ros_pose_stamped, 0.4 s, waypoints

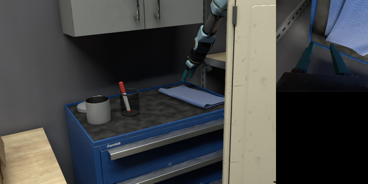R 629 -608 59, 38 -49 -79, 55 80 -22, 45. Camera 340 890 471, 34 -89 -30, -94 -34 -6
pose: {position: {x: 0.6287, y: -0.6077, z: 0.0586}, orientation: {x: 0.248, y: 0.912, z: -0.194, w: 0.264}}
gripper: {position: 0.0447}

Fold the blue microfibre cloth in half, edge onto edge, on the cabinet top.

pose: {position: {x: 0.5848, y: -0.5354, z: 0.0943}, orientation: {x: 0.343, y: 0.891, z: -0.164, w: 0.248}}
gripper: {position: 0.0800}
